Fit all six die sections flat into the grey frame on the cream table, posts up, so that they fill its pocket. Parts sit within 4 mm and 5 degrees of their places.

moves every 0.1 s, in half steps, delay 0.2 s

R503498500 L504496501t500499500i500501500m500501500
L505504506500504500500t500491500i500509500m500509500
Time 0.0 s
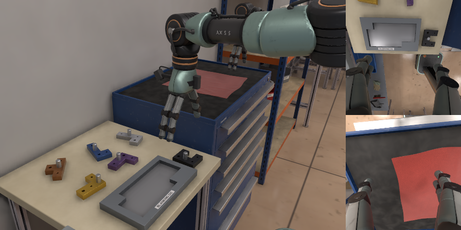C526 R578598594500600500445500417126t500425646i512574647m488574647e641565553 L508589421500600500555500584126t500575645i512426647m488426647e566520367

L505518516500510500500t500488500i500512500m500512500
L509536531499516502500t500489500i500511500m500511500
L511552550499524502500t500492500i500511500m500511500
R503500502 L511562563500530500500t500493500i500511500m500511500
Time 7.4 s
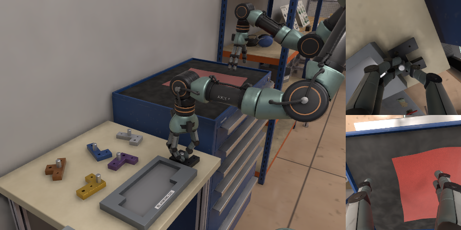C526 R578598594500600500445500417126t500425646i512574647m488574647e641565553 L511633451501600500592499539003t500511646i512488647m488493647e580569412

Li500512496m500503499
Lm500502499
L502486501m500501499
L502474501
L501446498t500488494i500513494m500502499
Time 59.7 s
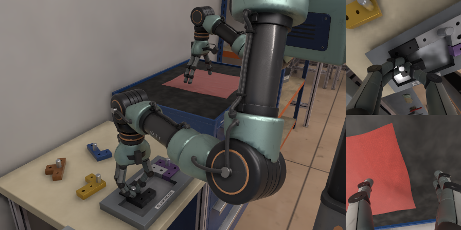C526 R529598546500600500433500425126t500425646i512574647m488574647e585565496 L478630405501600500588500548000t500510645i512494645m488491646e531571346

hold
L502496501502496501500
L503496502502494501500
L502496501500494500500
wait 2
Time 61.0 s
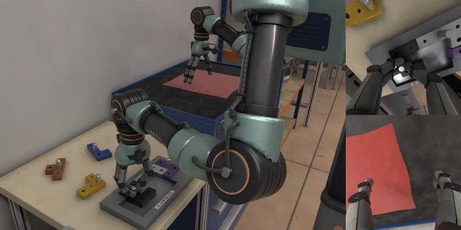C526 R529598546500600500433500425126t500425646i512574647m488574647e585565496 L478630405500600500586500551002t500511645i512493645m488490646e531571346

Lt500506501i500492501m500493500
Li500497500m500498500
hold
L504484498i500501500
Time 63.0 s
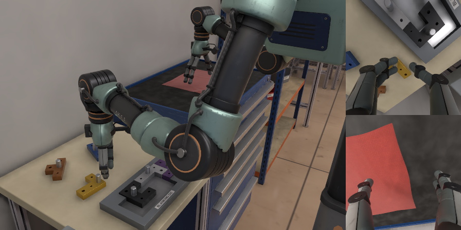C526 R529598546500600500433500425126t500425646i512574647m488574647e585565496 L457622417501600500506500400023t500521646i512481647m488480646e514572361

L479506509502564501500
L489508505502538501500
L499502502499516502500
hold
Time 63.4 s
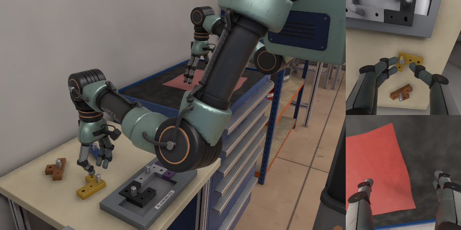C526 R529598546500600500433500425126t500425646i512574647m488574647e585565496 L451623420500600500451500413023t500521646i512481647m488480646e510572366

L503498500
hold
hold
hold
hold
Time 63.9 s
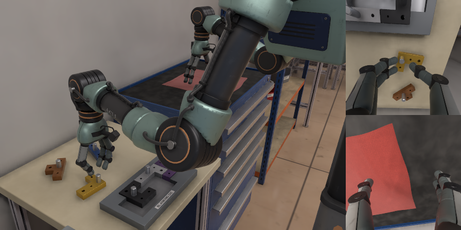C526 R529598546500600500433500425126t500425646i512574647m488574647e585565496 L450624420500600499448499415023t500521646i512481647m488480646e510572367

hold
L503498500
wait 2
L503520500t500494500i500505500m500505500
L503540500
L503542500t500494500i500505500
L503530500502500501500t500494500i500505500m500505500
L503514500t500494500i500505500m500505500
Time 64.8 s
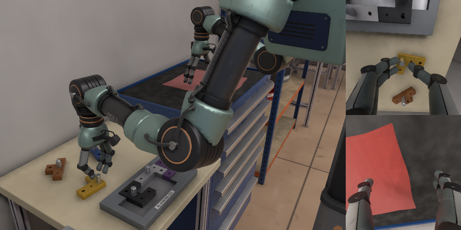C526 R529598546500600500433500425126t500425646i512574647m488574647e585565496 L451628420500600499448499415016t500517646i512484647m488483647e511572368

Lt500494500i500505500m500505500
Lt500497500i500505500m500499500
Lt500500499i500505500m500499500
Li500506500
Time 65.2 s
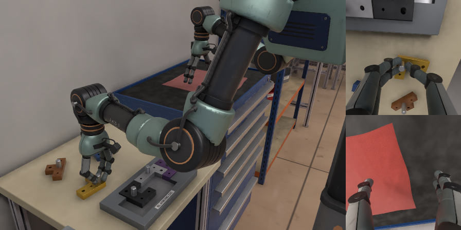C526 R529598546500600500433500425126t500425646i512574647m488574647e585565496 L451632420500600500448500415006t500511646i512489647m488487647e512573368

Lt500492497i500504498m500507498
Lt500487495i500506496m500511496
Lt500486494m500511496
Lm500511496
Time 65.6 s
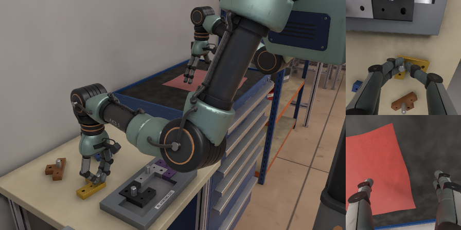C526 R529598546500600500433500425126t500425646i512574647m488574647e585565496 L451632420500600500448500415004t500511645i512494647m488487647e512573368

L503496500m500512496
L503488500i500501500m500512495
L503474500t500488495m500513495
L501446498t500487494i500502499m500514494
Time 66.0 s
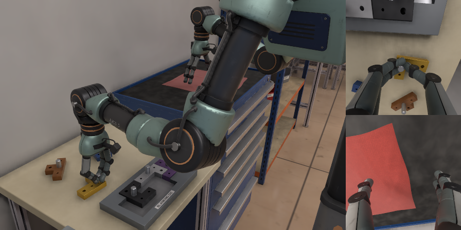C526 R529598546500600500433500425126t500425646i512574647m488574647e585565496 L451632420500600500448500415000t500508645i512496644m488487647e512573368

L501428498t500486493i500504498m500516493
L501434498500500500500t500485492i500505498m500517492
L503456500
L502476501i500503499m500518492
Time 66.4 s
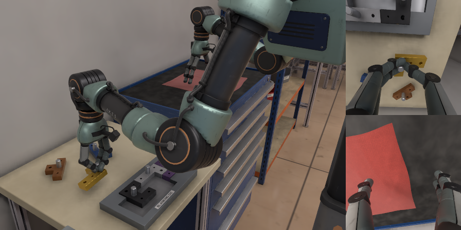C526 R529598546500600500433500425126t500425646i512574647m488574647e585565496 L451622420499600500448500415000t500507645i512497644m488487647e510572366

L502490501
hold
hold
L516494499502514501500
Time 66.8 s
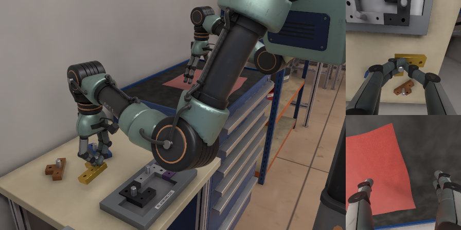C526 R529598546500600500433500425126t500425646i512574647m488574647e585565496 L451618420500600500448500415000t500507645i512498644m488487647e508571366

L532492494504530501500
L555492483508556503500
L571494470511578505500i500501500
L581496457511592508500
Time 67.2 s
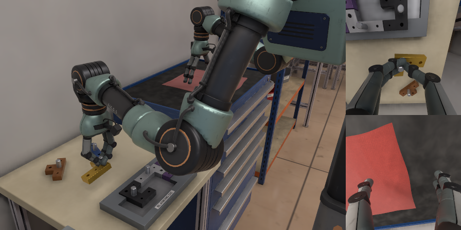C526 R528598546500600500433500425126t500425646i512574647m488574647e585565496 L455618419500600502436502423000t500507645i512498644m488487647e510571363

L579496446512596511500
L573498437511594513500
L565498431511590513500
L552496439509574511500
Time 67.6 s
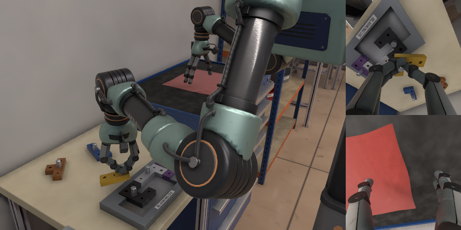C526 R529598545500600500433500425126t500425646i512574647m488574647e585565496 L471617409497599512402500481000t500507645i512497644m488487647e519566342

L538496448507556510500m500519491
L530496455506546509500
L527500460505538506500
L521508471504528505500
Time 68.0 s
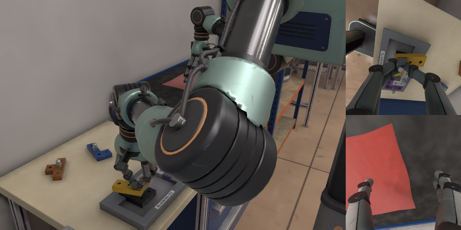C526 R529598545500600500433500425126t500425646i512574647m488574647e585565496 L480618397496598519405491530000t500507645i512498644m488487647e513543316

L511516481502516504500
L504524491502506501500
L505524496
L504514501t500486493i500500501
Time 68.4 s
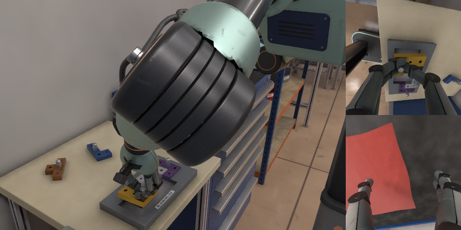C526 R528598546500600500433500425126t500425646i512574647m488574647e585565496 L483621391497598522413487547000t500507645i512498644m488487647e504526311

hold
hold
hold
hold
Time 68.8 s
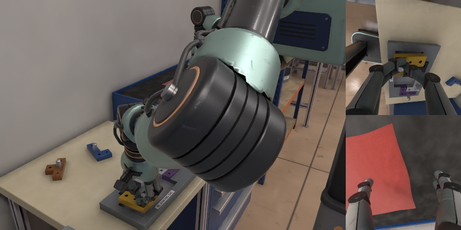C526 R529598545500600500433500425126t500425646i512574647m488574647e585565496 L483624391497598522413487547000t500507645i512498645m488487647e512533311

L504498498503504502500m500520490
L504502498505506504500
L503506500
L502506501503502500500
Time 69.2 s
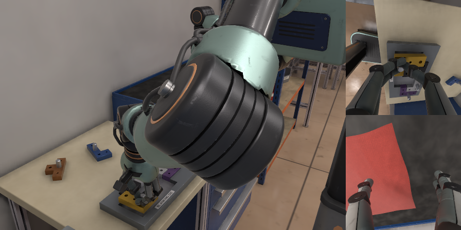C526 R528598546500600500433500425126t500425646i512574647m488574647e585565496 L483624391497597523413486548000t500507645i512498645m488487647e511533311

L502508501
L503508500
L503508500
L503508500
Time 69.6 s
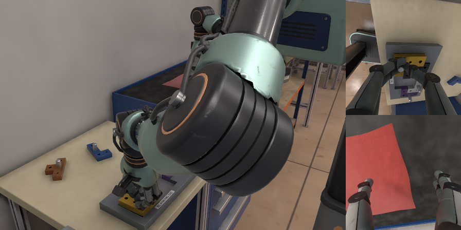C526 R528598545500600500433500425126t500425646i512574647m488574647e585565496 L483627391497597525414485549000t500507645i512498645m488487647e514535311

L504510498
L503506500
L503502500
Li500498501m500520490
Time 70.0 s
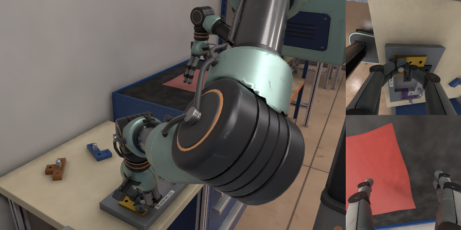C526 R528598546500600500433500425126t500425646i512574647m488574647e585565496 L483629391497597525414485549000t500507645i512498645m488487647e517539312

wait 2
Lt500506499i500501500m500495499
Li500501500
Lt500506498i500499500m500495499
Lt500508499i500499500m500495499
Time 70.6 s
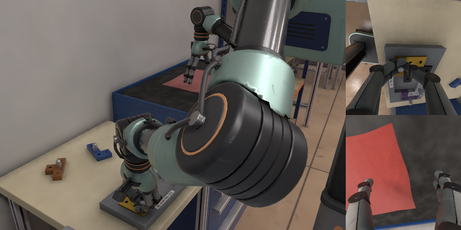C526 R529598546500600500433500425126t500425646i512574647m488574647e585565496 L483630391497597525414485549000t500508645i512498645m488487646e518540313

Lt500506501m500493500
L503500500t500503502m500494501
Lm500497501
hold
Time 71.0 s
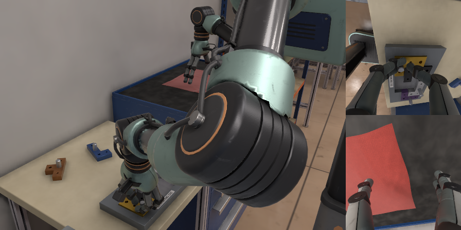C526 R529598545500600500433500425126t500425646i512574647m488574647e585565496 L483630391497597525414485549010t500516643i512498645m488480645e518539312

hold
hold
Lt500504501i500481502m500504501
Li500477502
Lt500503500i500475501m500503500
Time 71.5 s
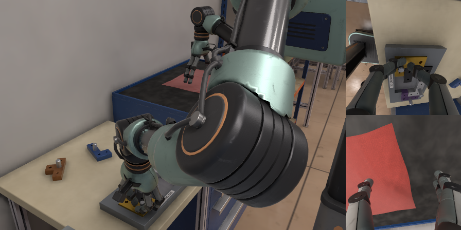C526 R529598545500600500433500425126t500425646i512574647m488574647e585565496 L483630391497597525414485549012t500517645i512498645m488477646e518540313

Li500481501
L501484498499500502500i500485502
L501460498
L494452505498498499500i500504501
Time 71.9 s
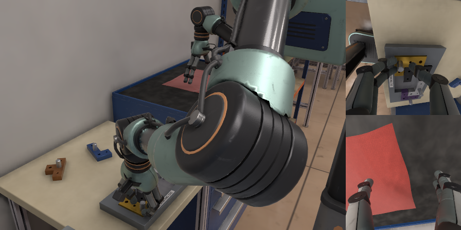C526 R529598546500600500433500425126t500425646i512574647m488574647e585565496 L483630391497597525414485549025t500520645i512475645m488481647e518539313

L481470516498492496500i500510500
L456488530496482495500i500510500
L431496546495470494500i500506500
L416496560493464492500i500503500
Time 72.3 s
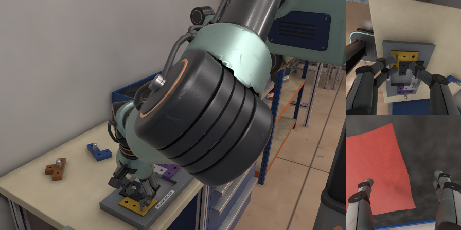C526 R528598545500600500433500425126t500425646i512574647m488574647e585565496 L480623393497597523412487546025t500520645i512476647m488481646e509532312

L410496565490462493500
L406496568490460493500
L405498569490458493500
L407498566489460495500
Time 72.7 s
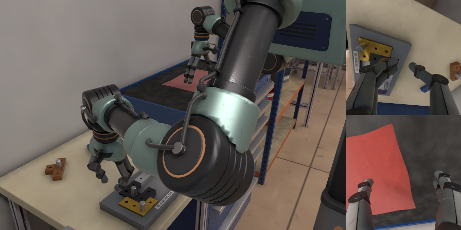C526 R529598545500600500433500425126t500425646i512574647m488574647e585565496 L461622406498599517403494522023t500520645i512480647m488481646e513556330

L408496564491460496500
R504498498 L408496562490460497500
L405496562490460497500
L411496561491462499500
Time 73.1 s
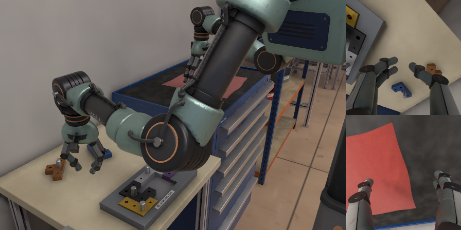C526 R528598546500600500433500425126t500425646i512574647m488574647e585565495 L441622420500600510400500492023t500520645i512480647m488481646e504568360

L415496559490462500500
L426500550492468501500
L448504534493478502500
L469506519496486502500
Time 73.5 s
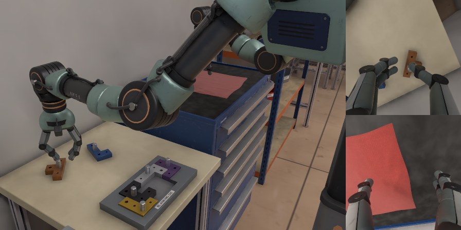C526 R529598546500600500433500425126t500425646i512574647m488574647e585565495 L422622434501600502406501465023t500520645i512480647m488481646e491562387

L489504505
L498500499500498503500
hold
hold
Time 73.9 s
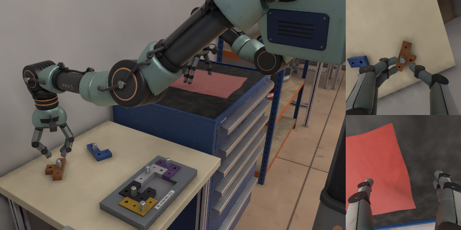C526 R529598546500600500433500425126t500425646i512574647m488574647e585565495 L416624438500600500410500457023t500520645i512480647m488481646e484554397

hold
L504520498t500495500i500505500m500505500
L504540498
L501540498i500506500m500505500
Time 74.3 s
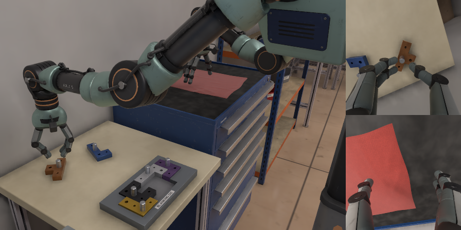C526 R529598546500600500433500425126t500425646i512574647m488574647e585565495 L416624438500600500410500457023t500520645i512480647m488481646e485554397

L501526498t500495500i500506500m500505500
L504514498i500506500m500505500
Lt500495500i500506500m500505500
Lt500495500i500506500m500499500
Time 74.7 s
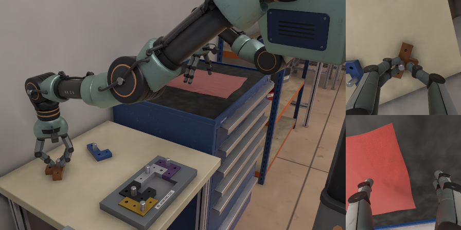C526 R529598546500600500433500425126t500425646i512574647m488574647e585565495 L416632437500600500410500457010t500514645i512487647m488486647e484553399

Lt500495500i500506499
Lt500497498i500503498m500505498
Lt500492496i500506497m500511496
Lt500490494i500507496m500514495
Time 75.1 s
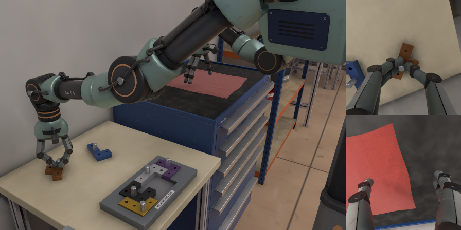C526 R529598546500600500433500425126t500425646i512574647m488574647e585565495 L416632437499600500410500457004t500510646i512492647m488486647e484553399

L503496500t500490495m500512496
Lt500490495
L503494500i500504499
L503486500t500489495
L503474500m500512495
L503456500t500488494i500504498m500514494
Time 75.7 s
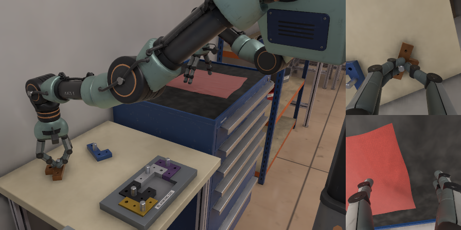C526 R529598546500600500433500425126t500425646i512574647m488574647e585565495 L416632437500600500410500457000t500510645i512496645m488489647e484553399

L504444498t500487493i500505497m500515493
L504446498t500486493i500506497m500516493
L504458498t500486493i500505498
L504476498i500504499
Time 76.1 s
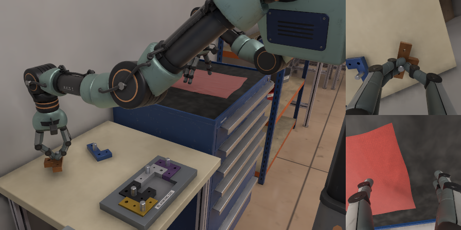C526 R528598546500600500433500425126t500425646i512574647m488574647e585565495 L416624437499600500410499457000t500509644i512497645m488489647e485555397

L503490500m500517492
hold
hold
hold
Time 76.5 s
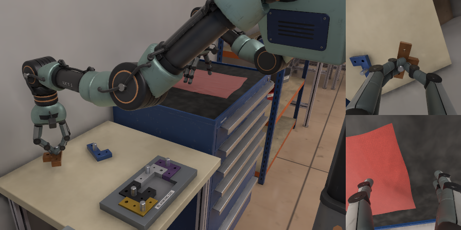C526 R529598546500600500433500425126t500425646i512574647m488574647e585565495 L416621437500600500410500457000t500508644i512497645m488489647e485555396

L518482496500486500500
L537472490500468500500
L567478482500442503500
L591490477500420503500
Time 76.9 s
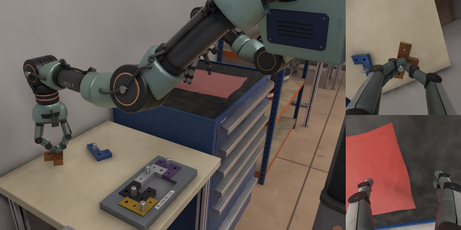C526 R528598546500600500433500425126t500425646i512574647m488574647e585565495 L418619437500600500413500451000t500508644i512497645m488489647e486556395

L606496474500406503500
L609494473500400503500
L612496473502398501500t500486493i500502499m500518492
L609496473502400501500
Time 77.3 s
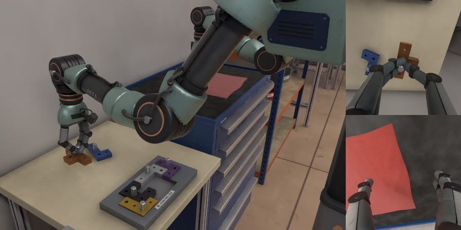C526 R529598545500600500433500425126t500425646i512574647m488574647e585565495 L437617432497600499456498410000t500508644i512497645m488489647e498567384

L611496474503398502500
L611496474502398504500
L612496473502398504500
L609496473505400504500
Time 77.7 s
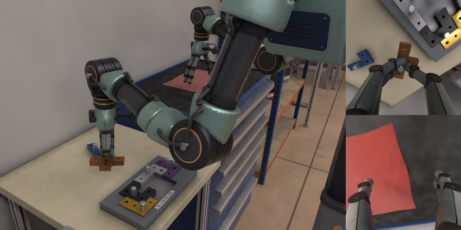C526 R529598546500600500433500425126t500425646i512574647m488574647e585565495 L460617426496600499528500404000t500508644i512497645m488489647e516575373

L598496475505408504500
L585498478503422502500
L558506485502446501500
L533516492500470500500
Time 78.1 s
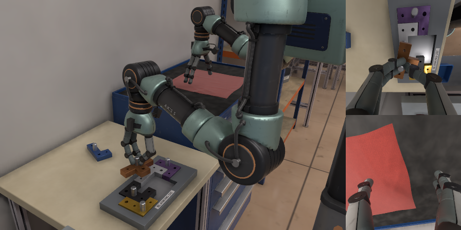C526 R529598545500600500433500425126t500425646i512574647m488574647e585565495 L482617420494600498583504445000t500508644i512497645m488489647e539577368

L511524498500488500500
L504530498
L501518498i500501500m500519491
L501504498
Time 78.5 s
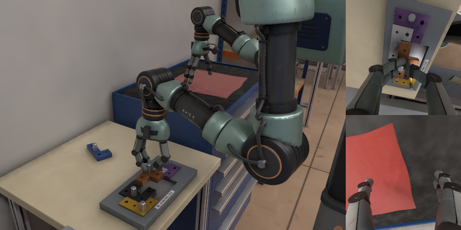C526 R529598546500600500433500425126t500425646i512574647m488574647e585565496 L488622419494600497593504463000t500508644i512497645m488489647e550576368

hold
hold
hold
L500500500500502500500
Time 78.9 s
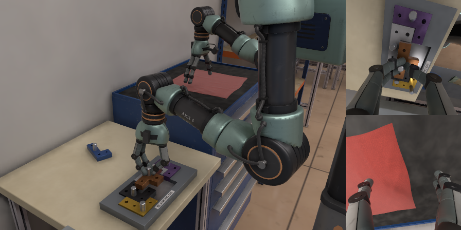C526 R529598546500600500433500425126t500425646i512574647m488574647e585565496 L488624418494600497593504463000t500508644i512497645m488489647e550576367

L501504498500504500500
L501506498
L501508498
L501508498
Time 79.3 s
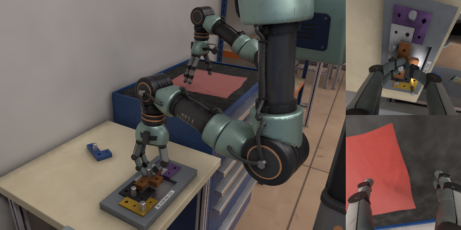C526 R529598546500600500433500425126t500425646i512574647m488574647e585565496 L487625418495600497592504461000t500508644i512497645m488489647e550576367

L501508498
L501508498
L501508498
L501508498
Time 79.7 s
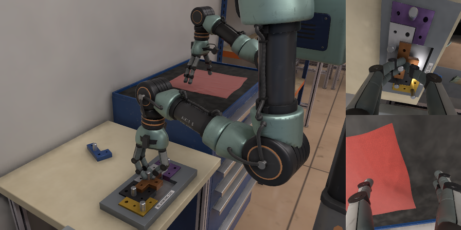C526 R529598546500600500433500425126t500425646i512574647m488574647e585565496 L487628418495600497592504461000t500508644i512497645m488489647e550576367

L503506500
hold
hold
Li500501500m500520490
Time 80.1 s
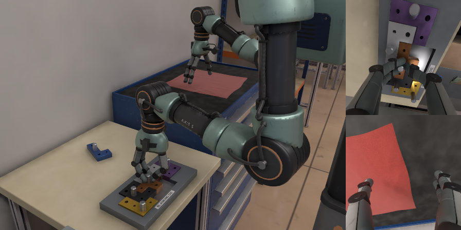C526 R529598546500600500433500425126t500425646i512574647m488574647e585565496 L487630418494600497592504461000t500508644i512497645m488489647e550576367

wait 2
L501500498t500493497i500500501m500510496
Lt500499500i500500499m500500501
Lt500501500i500498500m500498500
Lt500503500i500497500m500498500
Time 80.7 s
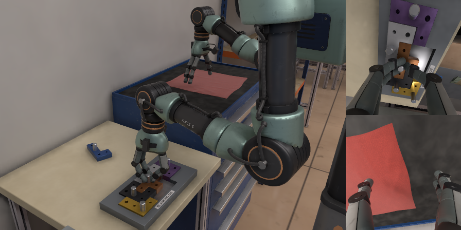C526 R529598546500600500433500425126t500425646i512574647m488574647e585565496 L487630418494600498592504461000t500508644i512497645m488489647e550576367

Lt500504499i500495500m500497499
L501498498t500509500i500487501m500493499
Lt500508501i500482502m500492499
Lt500506501i500482501
